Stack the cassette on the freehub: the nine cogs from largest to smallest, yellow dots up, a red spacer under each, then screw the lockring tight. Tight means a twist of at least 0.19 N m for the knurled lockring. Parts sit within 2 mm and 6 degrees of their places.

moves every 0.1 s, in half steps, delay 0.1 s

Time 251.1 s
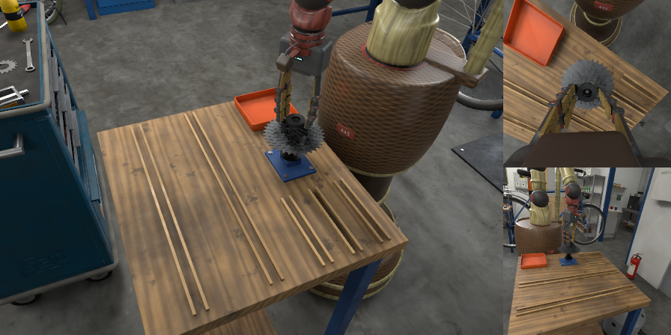C545 R527631420500600500586500449051e578483469

R501496504500414500500
R500498503500392500500
R501498501500386500500
R501496501500386500500
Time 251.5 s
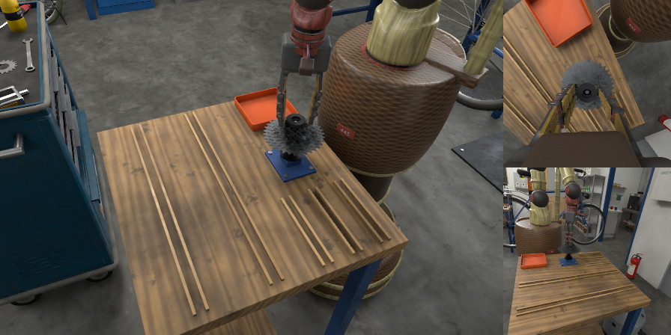C545 R527631420500600501600500506051e578483469

R500496503500388500500
R499496504500404500500
R500498503500424500500
R500498503500456500500
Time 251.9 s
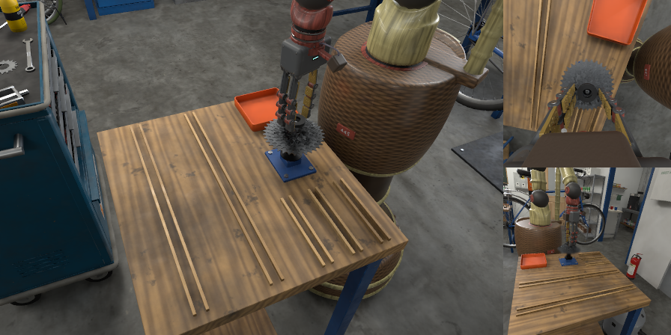C545 R527631420499600501571500571051e578483469

hold
hold
hold
R500496503
R500494503500500500482
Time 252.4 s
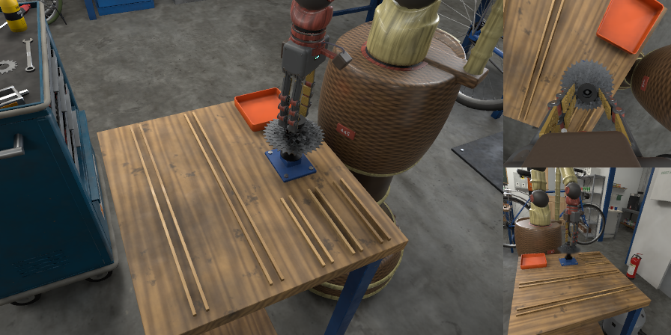C545 R527631419499600501561500579051e578483469

hold
hold
hold
hold
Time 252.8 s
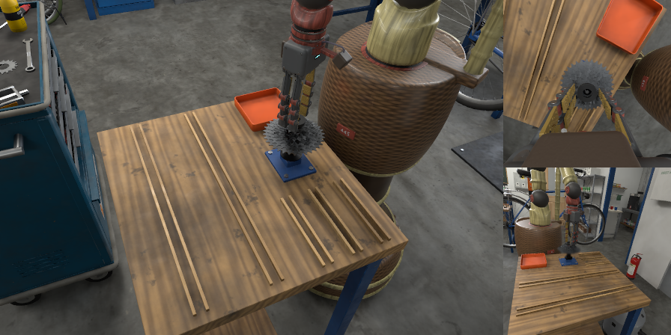C545 R527630419499600501561500579050e578483469

hold
hold
hold
R499498501499504501500
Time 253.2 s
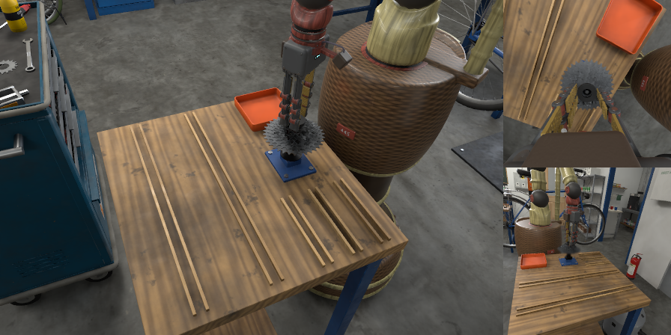C545 R527630420499600501561500579042e578483469

R499498501499524501500
R500498503500500500500
hold
hold
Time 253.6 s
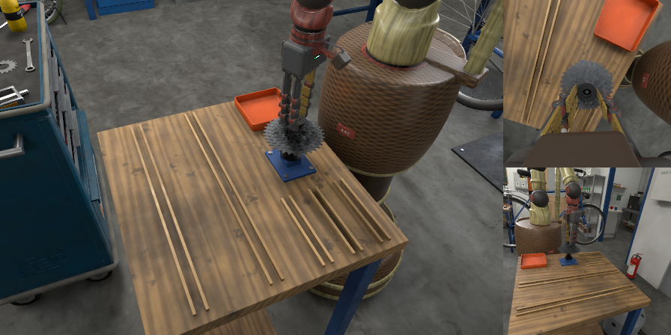C545 R527630420499600501562500578042e578483469

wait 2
R500498503500500500500
R500498503500510500500
R500498503500520500500
R500498503500518500500
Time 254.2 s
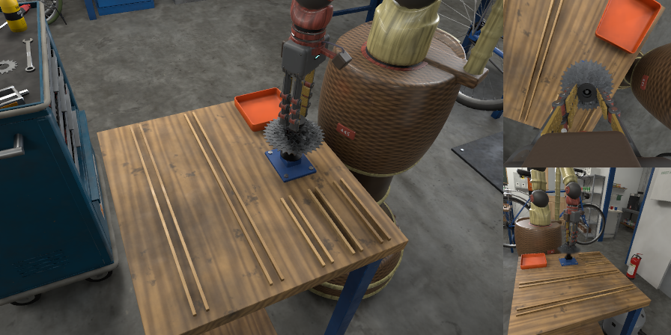C545 R527630420499600501563499578041e578483469

hold
hold
R500496503499502501515
R500496503499502501511
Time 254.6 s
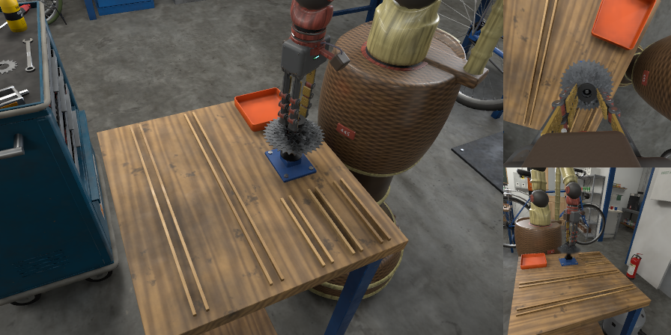C545 R527630420499600501568499573041e578483469

hold
hold
R500498503500502500500
hold
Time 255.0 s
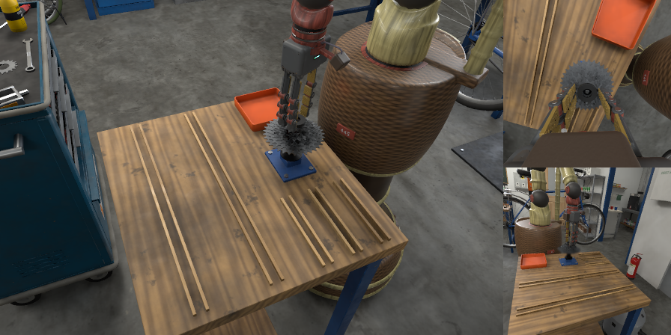C545 R527630420499600501569500573052e578483469

R500496503500500500523
R500486503
R501474504
R500454503
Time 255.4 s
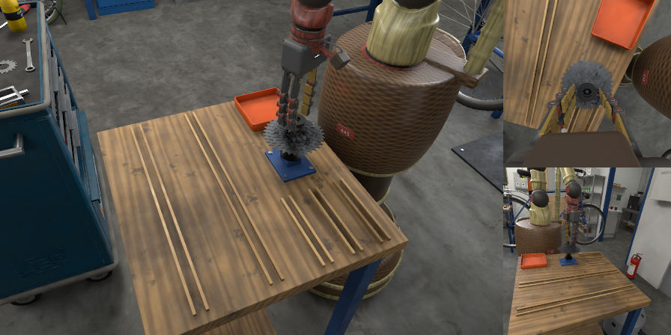C545 R527629420499600501569500573054e578483469

R500436503
R500428503
R500430503
R500442503
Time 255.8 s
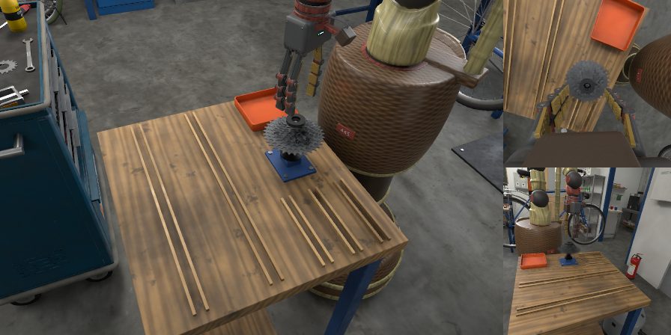C545 R527617420499600501569500573076e584479475

R499454501
R500470503
R499478501
hold
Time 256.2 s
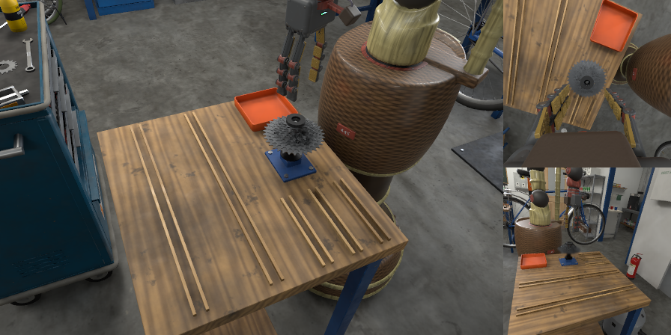C545 R527609420499600501569500573076e588477479

R500494503
hold
hold
hold
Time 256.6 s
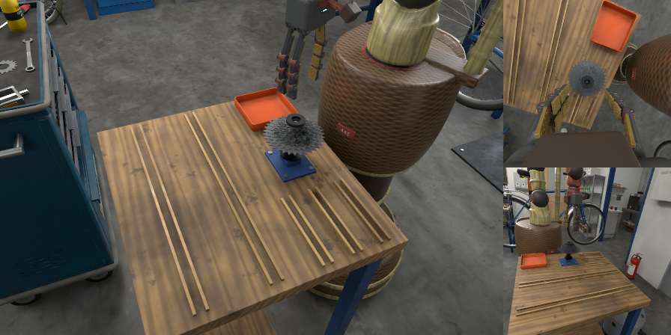C545 R527608420499600501569500573076e588477479

hold
hold
hold
hold
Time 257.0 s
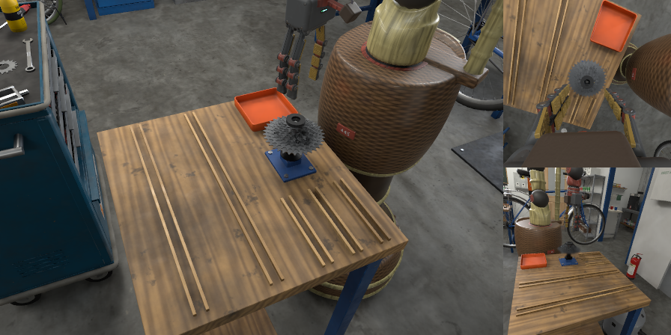C545 R527608420499600501569500573076e588477479

done
